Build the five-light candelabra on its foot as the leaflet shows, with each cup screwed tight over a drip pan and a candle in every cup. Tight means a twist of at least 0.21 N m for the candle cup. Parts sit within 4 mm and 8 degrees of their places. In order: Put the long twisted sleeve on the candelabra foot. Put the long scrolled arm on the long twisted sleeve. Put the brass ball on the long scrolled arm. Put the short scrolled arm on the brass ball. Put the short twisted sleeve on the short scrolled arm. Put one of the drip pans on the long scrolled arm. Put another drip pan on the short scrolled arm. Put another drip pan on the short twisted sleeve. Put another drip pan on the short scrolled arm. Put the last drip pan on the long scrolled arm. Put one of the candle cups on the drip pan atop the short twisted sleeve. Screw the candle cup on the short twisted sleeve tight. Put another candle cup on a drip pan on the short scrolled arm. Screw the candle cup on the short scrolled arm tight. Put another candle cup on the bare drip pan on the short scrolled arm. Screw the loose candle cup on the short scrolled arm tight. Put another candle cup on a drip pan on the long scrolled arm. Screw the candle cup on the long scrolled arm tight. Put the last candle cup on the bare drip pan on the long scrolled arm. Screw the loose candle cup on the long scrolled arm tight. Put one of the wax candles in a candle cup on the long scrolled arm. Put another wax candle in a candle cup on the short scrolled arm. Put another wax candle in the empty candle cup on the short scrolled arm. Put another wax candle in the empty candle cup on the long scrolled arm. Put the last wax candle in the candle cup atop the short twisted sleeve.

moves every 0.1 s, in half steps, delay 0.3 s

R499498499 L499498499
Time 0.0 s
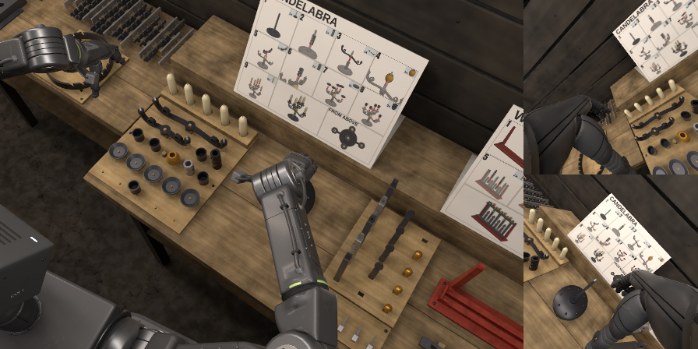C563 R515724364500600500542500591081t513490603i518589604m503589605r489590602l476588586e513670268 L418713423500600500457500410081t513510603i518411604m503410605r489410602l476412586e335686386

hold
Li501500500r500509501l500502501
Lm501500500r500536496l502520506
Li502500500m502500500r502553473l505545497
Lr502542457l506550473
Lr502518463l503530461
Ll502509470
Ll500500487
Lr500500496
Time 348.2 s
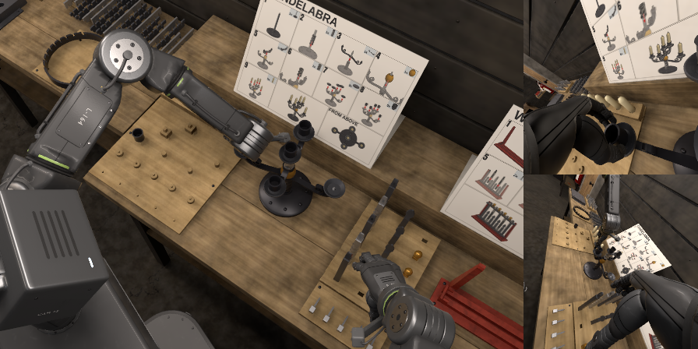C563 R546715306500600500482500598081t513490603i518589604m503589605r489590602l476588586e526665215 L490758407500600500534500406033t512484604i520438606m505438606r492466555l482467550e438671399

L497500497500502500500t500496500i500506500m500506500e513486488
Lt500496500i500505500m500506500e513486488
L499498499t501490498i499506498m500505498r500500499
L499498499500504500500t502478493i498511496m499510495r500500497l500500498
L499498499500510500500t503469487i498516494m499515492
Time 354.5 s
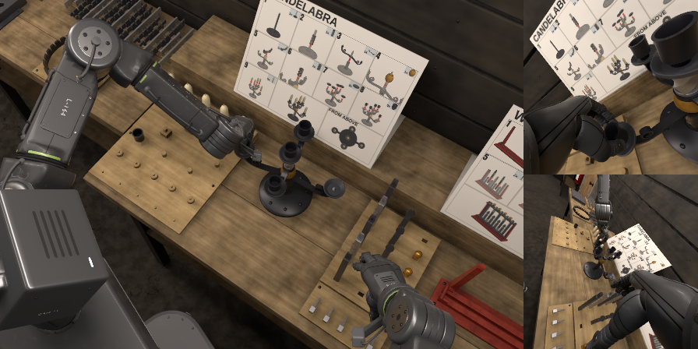C563 R547715306500600500482500598081t513490603i518589604m503589605r489590602l476588586e526665215 L490758407500600501467501406022t516478604i520444605m505444605r492465548l482466543e422674407

L499498499500504500500
hold
L497498497500504500500
hold
L497498497499504499500
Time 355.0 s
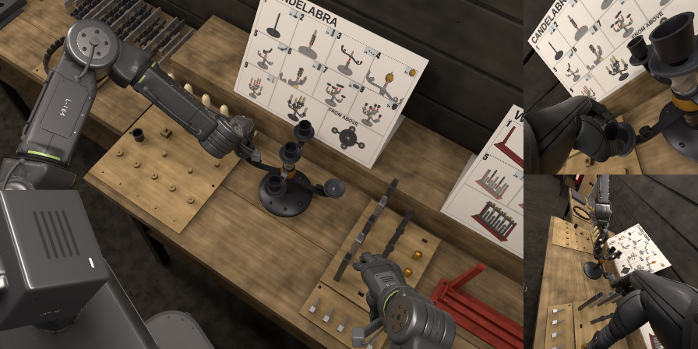C563 R547715306500600500482500598081t513490603i518589604m503589605r489590602l476588586e526665215 L490758407500600501465500406022t515478604i520444605m505444605r491464547l482465543e421675407

L499498499499504499500
L499498499500504500500t495469486
L497498497500504500500
L497498497500504500500
L497498497500504500500
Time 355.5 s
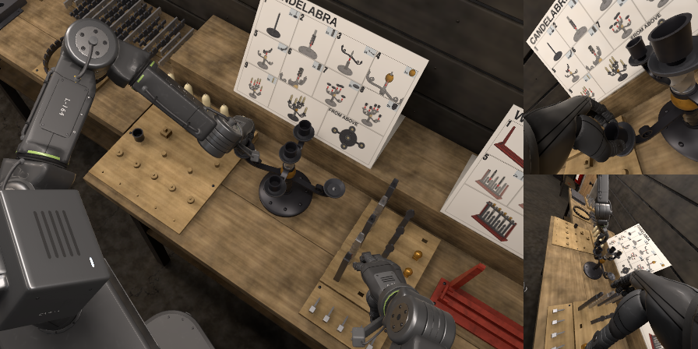C563 R546715306500600500482500598081t513490603i518589604m503589605r489590602l476588586e526665215 L490758407500600500463500407022t515478604i520444605m505444605r491464547l482465543e420675407

L497498497500504500500
L496498499500504500500
L496498499500506500500
Le495506503
hold
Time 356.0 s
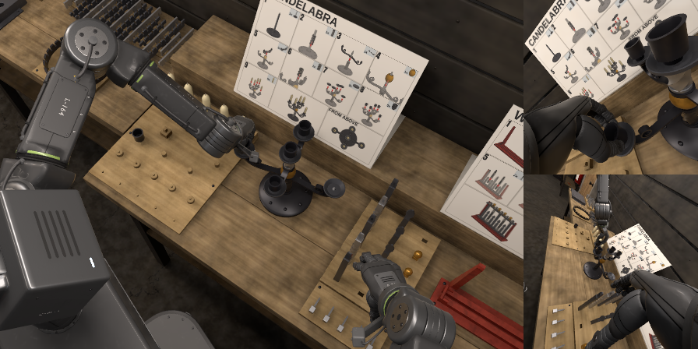C563 R547715306500600500482500598081t513490603i518589604m503589605r489590602l476588586e526665215 L490758407500600500461500408022t514478604i520444605m505444605r491464547l482465543e420675407

L499498499500504500500
L499498499500506500500e489516506
L497498497500508500500
L497498497499510499500
L497498497499510499500t500470488i498517494
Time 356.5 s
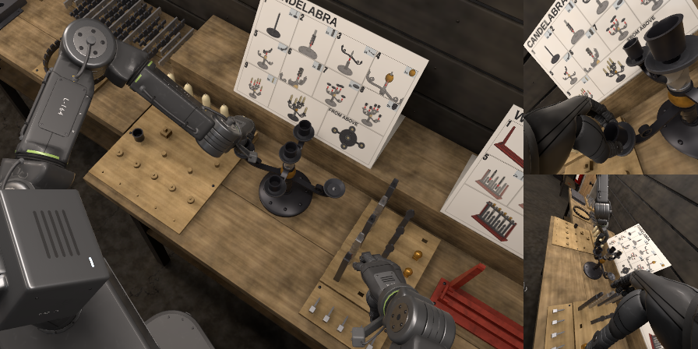C563 R547715306500600500482500598081t513490603i518589604m503589605r489590602l476588586e526665215 L490758407500600501458500409022t510478604i520444605m505444605r491464547l482465543e419676408

L497498497500508500500
L499498499500506500500
hold
L499498499500504500500e495510503
L499498499500500500500e503500500
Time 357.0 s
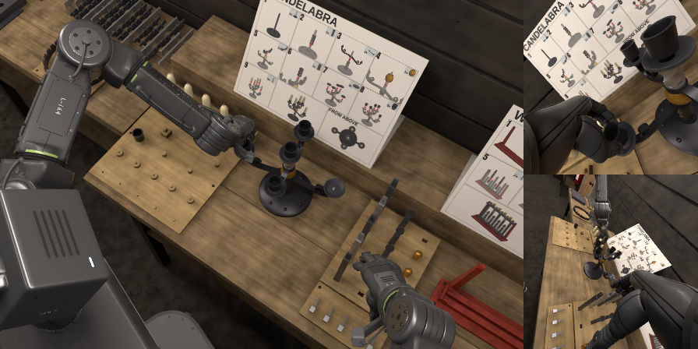C563 R547715306500600500482500598081t513490603i518589604m503589605r489590602l476588586e526665215 L490758407500600500453500411022t510478604i520444605m505444605r491464547l482465543e416677409

Lt501469487
hold
hold
hold
L499498499500492500500
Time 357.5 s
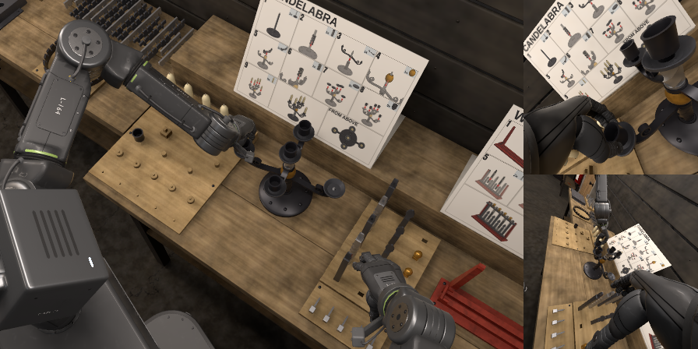C563 R547715306500600500482500598081t513490603i518589604m503589605r489590602l476588586e526665215 L490758407500600500454500411022t510478604i520444605m505444605r491464547l482465543e417678409

L499498499500484500500t502469487
L499498499500480500500
L497498497500480500500t502476492i498513496m499512495
L497498497500486500500t501492498i499504499m500504499
L499498499500490500500t501501500i500499500m500499500
L497498500500494500500t501501500i500498500
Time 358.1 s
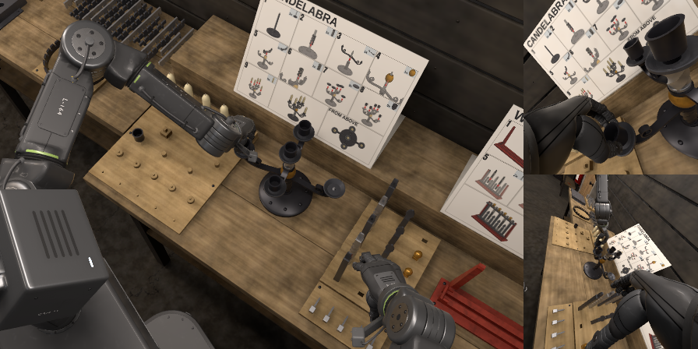C563 R547715306500600500482500598081t513490603i518589604m503589605r489590602l476588586e526665215 L490758407500600500464500407021t509478604i521444605m505444605r491464547l482465543e419678408

L496496499i499500500
L494478500t501500500i500499500m500500499
L486460504t501503500i500497500m500497500
L456462514t502509500i500490500m500490500r500500502l500500502e445484508
L418478526t502503500i499496500m500496500r500500503l500500503e413492511
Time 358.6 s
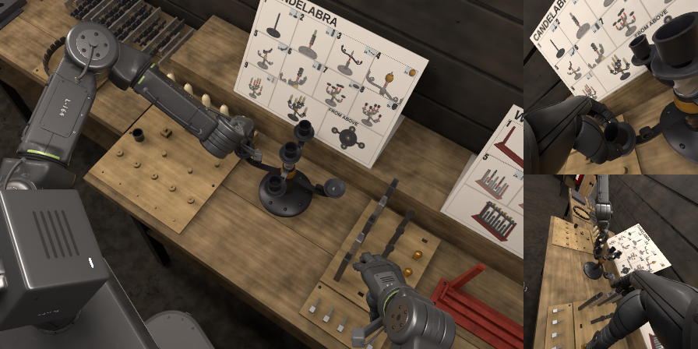C563 R547715306500600500482500598081t513490603i518589604m503589605r489590602l476588586e526665215 L490758407500600500468500405026t509481604i521442606m506442606r491464547l482465543e419678408

L393504536t502505500i499494500m500494500r500501503l501502504e390508512
L383522541500502500500t501502500i500499500m500498500r500502505l500501502e374526509
L383534541t501503500i500497500m500497500r500501503l501502503e367554502
L383540541500502500500e359578490
L383544541m500498500r500500502l501501502e357582477
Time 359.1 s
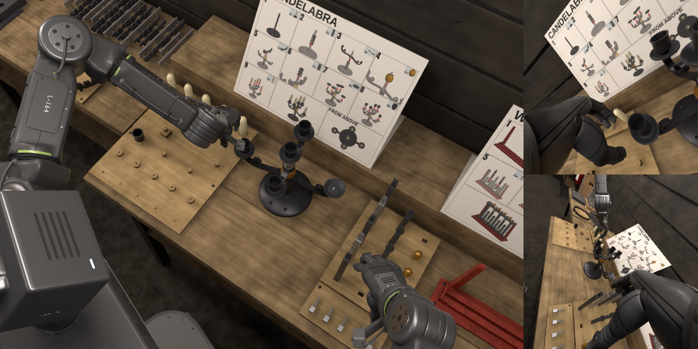C563 R547715306499600501482499598081t513490603i518589604m503589605r489590602l476588586e526665215 L476753412500600500468500405040t512487604i520434606m506434605r491465551l482466546e400677410

Re501500501 L383546541t500501501e363574461
L383548541500502500500l500500501
L382550540t500501500i500499500r500500501
L386554538
L390556536
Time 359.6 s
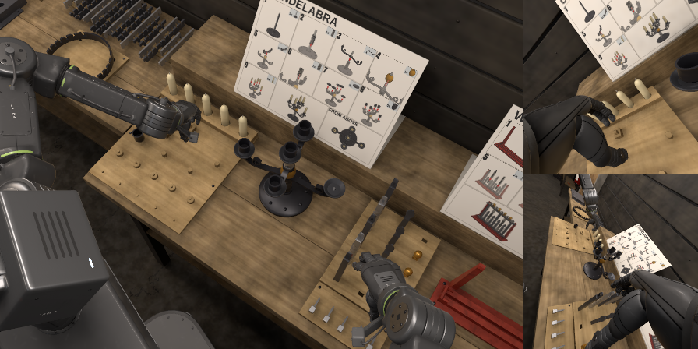C563 R546715306500600500482499598081t513490603i518589604m503589605r489590602l476588586e526665215 L452762421501600500466500406045t512490605i520432606m506432605r491466554l482468549e369693405

L393560536e435502456
L399560536501502501500
L414556528
L436548521
L462530509
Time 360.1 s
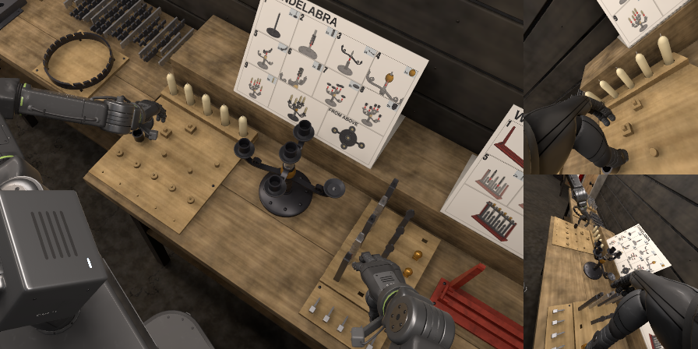C563 R546715306500600500482500598081t513490603i518589604m503589605r489590602l476588586e526665215 L427775430500600500466500406046t512490604i520431606m506431605r491466555l482468550e352696394

L483514504
hold
hold
hold
hold
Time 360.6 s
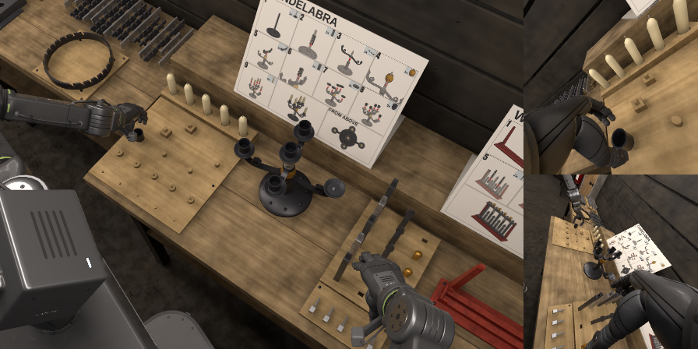C563 R546715306500600500482500598081t513490603i518589604m503589605r489590602l476588586e526665215 L417783434500600500465500406046t512490604i520431606m506431605r491466555l482468550e350696392

hold
L503496497
hold
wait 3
L497508497
L494518498500498497500
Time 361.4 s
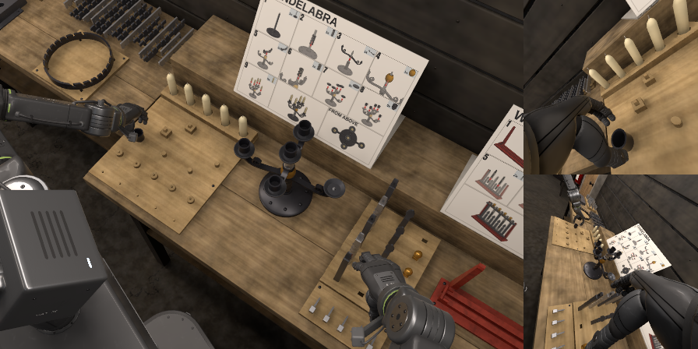C563 R546715306500600500482500598081t513490603i518589604m503589605r489590602l476588586e526665215 L417783434500600500465500406046t512490604i520431606m506431605r491466555l482468550e350696392

L494526498
L496528499t500497500i500503500m500503500e518496519
L499520499t500495500i500505500m500505500
Lt500492500i500507500m500508500
L500500500500502500500t500489500i500511500m500511500
Lt500489500i500506500m500505500
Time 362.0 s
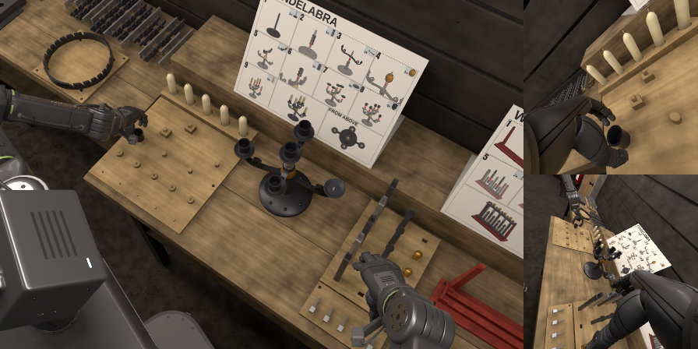C563 R546715306500600500482500598081t513490603i518589604m503589605r489590602l476588586e526665215 L416787434501600500466500406043t512489604i520433606m506433605r491466555l482468550e352696394

L499498499500502500500t500499500i500507500m500506500
Lt500497499i499504499m500504499
L499500499500502500500t501488497i499508498m499508497r500500498l500499499
Lt502477493i499509497m499510496l501500498
L499498499t502476492i499510497m499510496r500500498l501500498
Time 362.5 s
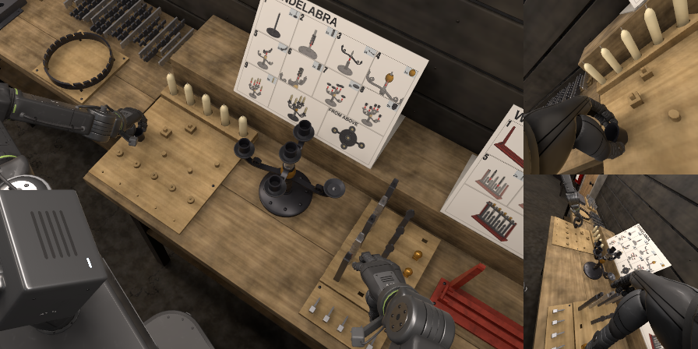C563 R546715306500600500482500598081t513490603i518589604m503589605r489590602l476588586e526665215 L417788434501600500465500406026t512481605i520443606m506443606r491466555l482468550e353696395

Lt502475491i498512496m500512495r500500498l501500498
Lt502476492r500500498l501500498
Lr500500498l500500498
L500490497r500500498l500500498
L500482497
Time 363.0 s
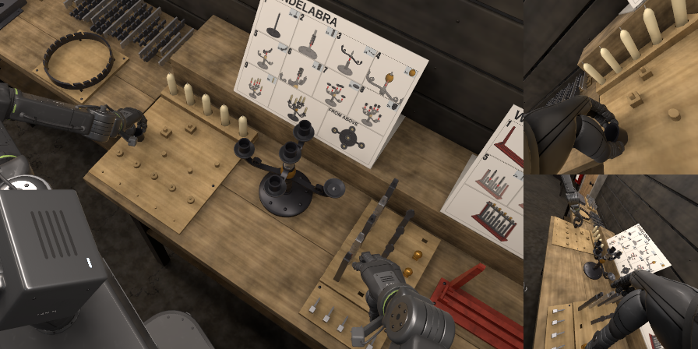C563 R546715306500600500482500598081t513490603i518589604m503589605r489590602l476588586e526665215 L416788434501600500464500407022t512479604i520445605m505444605r491466552l483467547e353696395

L499466499r500500498l500499498
L501450499
L515432495
L535418491500498500500r500499498l500499499
L562414488500496500500
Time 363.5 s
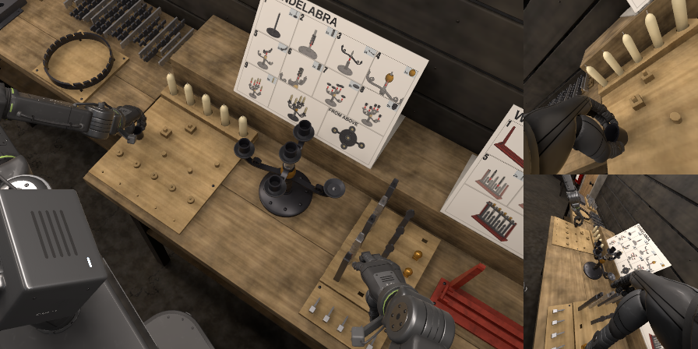C563 R546715306500600500482500598081t513490603i518589604m503589605r489590602l476588586e526665215 L417783434501600500464500407022t512479604i520445605m505444605r492466549l482466544e350695392

L583414485500496500500
L599420481500496500500
L606424479500496500500
L612428479500496500500
L616430477500496500500
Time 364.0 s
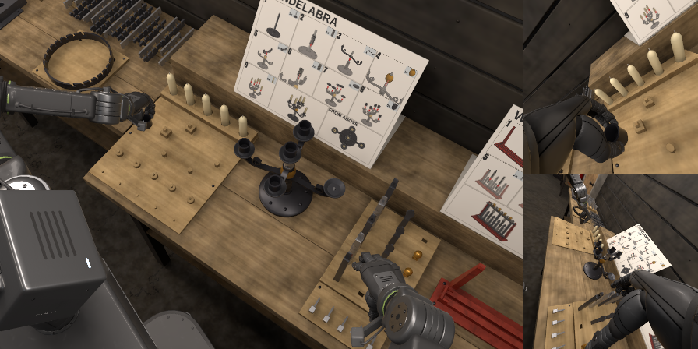C563 R546715306500600500482500598081t513490603i518589604m503589605r489590602l476588586e526665215 L433764431501600500467500406022t512479604i520445605m505444605r492465547l482465543e353694395

L618434479500496500500r500499499l500499500
L619438477500496500500
L619440477501496499500e620482545
Re500496503 L620444476501496499500e628462536
L620448473501496499500e635438523
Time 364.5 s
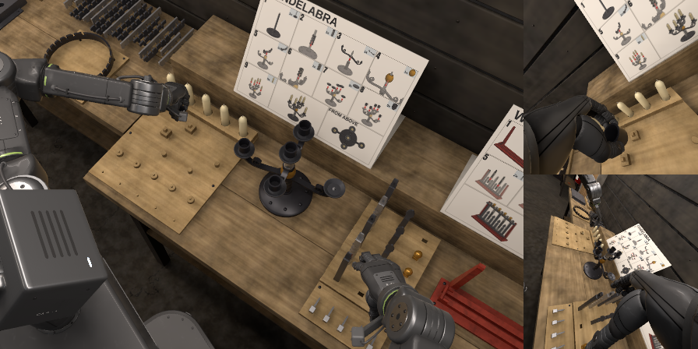C563 R546715306500600500482500598081t513490603i518589604m503589605r489590602l476588586e526665215 L458750427501600500470500405022t512479604i520445605m505444605r492464547l481465543e373694406

L620450473500496500500e637432512
L620450470501496501500e639426497
L623454467500496500500e641424483
L624460463501496499500e641422467
L624462460501496499500e640422451
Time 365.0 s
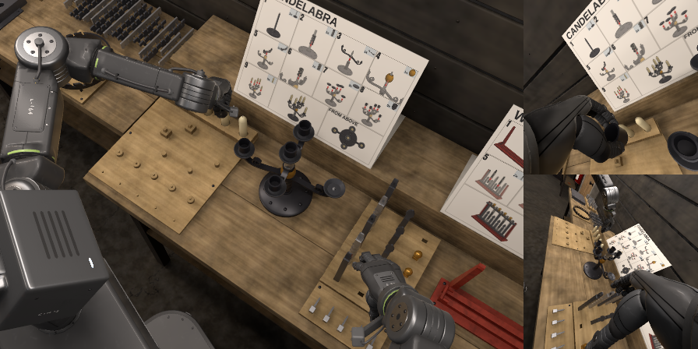C563 R547715306500600500482500598081t513490603i518589604m503589605r489590602l476588586e526664215 L483740422500600499473500404022t512479604i520445605m505444605r492464547l481465543e402682411

L622466456501496499500e636428437
L619470453501496499500e632448430
L617476446501496499500e625478429
L615486439501496499500
L612500431500496497500
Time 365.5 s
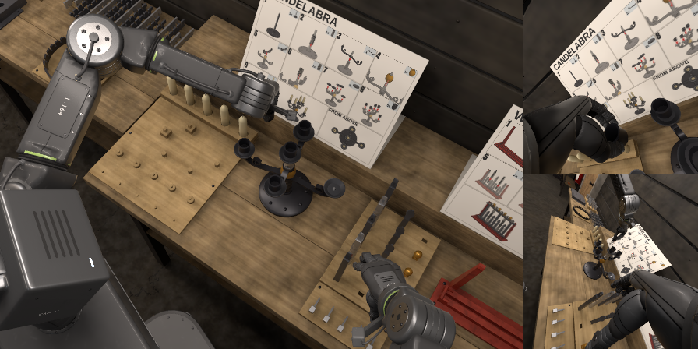C563 R547715306500600500482500598081t513490603i518589604m503589605r489590602l476588586e526664215 L513732412500600500476500403022t512479604i520445605m505444605r492464547l481465543e432666400

L605512424500496497500
L593528414500496497500
L578544409501496499500
L558566407501496499500
L541584411
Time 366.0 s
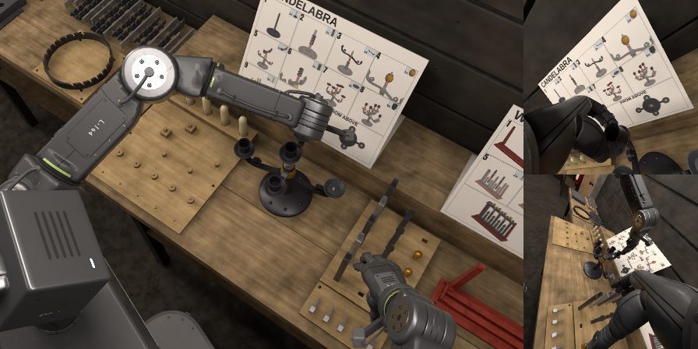C563 R547715306500600500482500598081t513490603i518589604m503589605r489590602l476588586e526665215 L535733398500600500480500402022t512479604i520445605m505444605r492464547l481465543e456671384

L521590431e540576461
L507584453499500499500e522578482
L498558475
hold
hold
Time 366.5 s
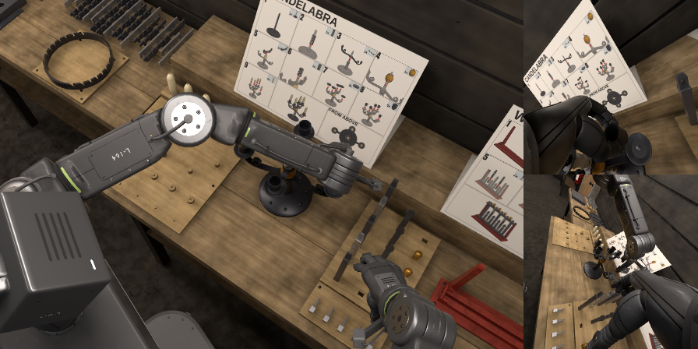C563 R547715306500600500482499598081t513490603i518589604m503589605r489590602l476588586e526665215 L544749380500600500481500402022t512479604i520445605m505444605r492464547l481465543e467685373

hold
hold
hold
hold
L495498503
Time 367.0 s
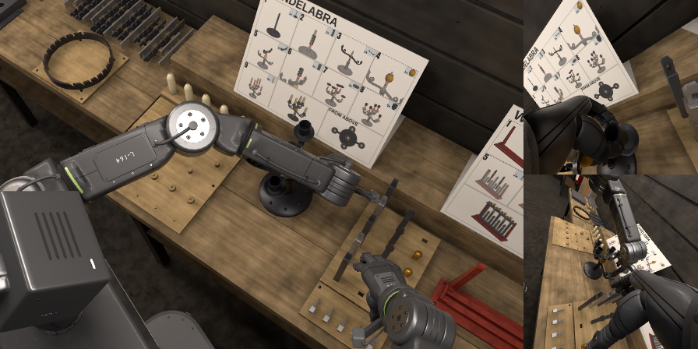C563 R547715306499600500482499598081t513490603i518589604m503589605r489590602l476588586e526665215 L545753379501600500481500402022t512479604i520445605m505444605r492464547l481465543e468688373

L492498503
hold
hold
L496498502
hold
hold
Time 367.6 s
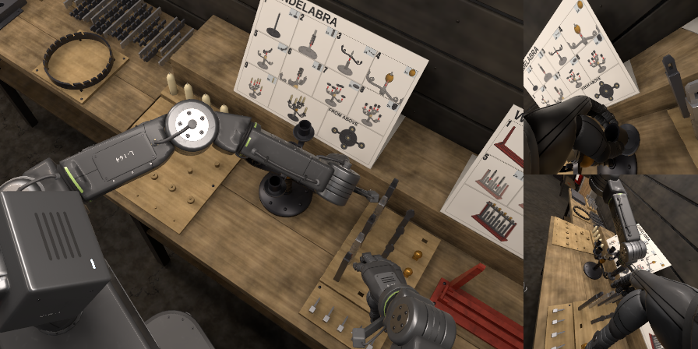C563 R547715306500600500482499598081t513490603i518589604m503589605r489590602l476588586e526665215 L544753379501600500481500402022t512479604i520445605m505444605r492464547l481465543e467688373

L497500500
L497504503501500501500
L499508504
L499510504503500500500
L499510501
L497510500
L497510500e503518497
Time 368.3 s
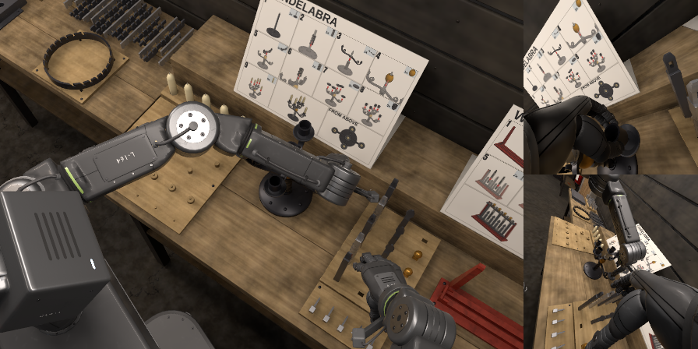C563 R547715306500600500482499598081t513490603i518589604m503589605r489590602l476588586e526665215 L544755380500600501481501402022t512479604i520445605m505444605r492464547l481465543e468689373

Le504518498
L496504502
hold
hold
hold
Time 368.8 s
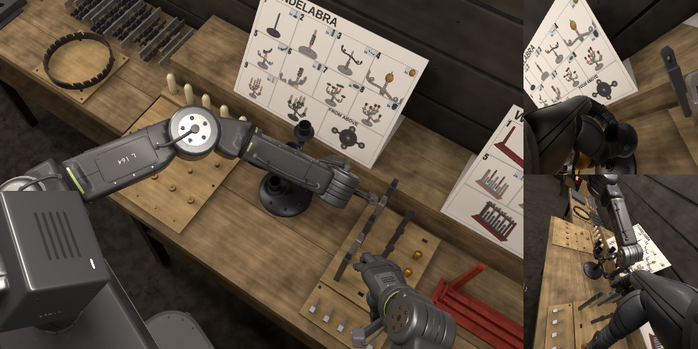C563 R547715306500600500482500598081t513490603i518589604m503589605r489590602l476588586e526664215 L544757380500600501482501402022t512479604i520445605m505444605r492464547l481465543e468692373

L497500500500542500500t503474490m499513495e483480528
L497500500501584501500t503473490i498513496
L496500502500616503500
L494500500499624501500e435482579
L494500500499628501500
L494500500499626501500
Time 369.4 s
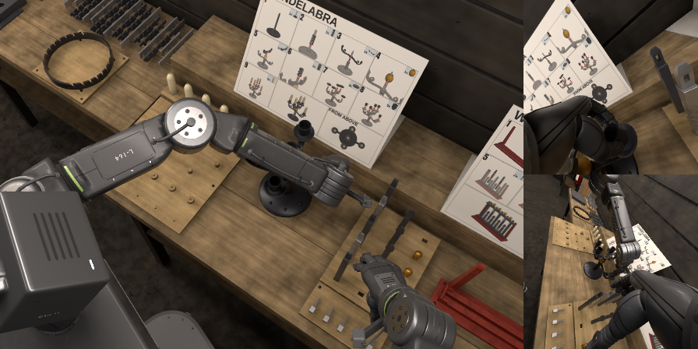C563 R547715306499600501482499598081t513490603i518589604m503589605r489590602l476588586e526664215 L544757380500600502453502411022t512479604i520445605m505444605r492464547l481465543e463688381

L494500500499622501500
L496498502497616500500
L496498502499612499500t501475491
L497500503499612499500
L497500503499610499500
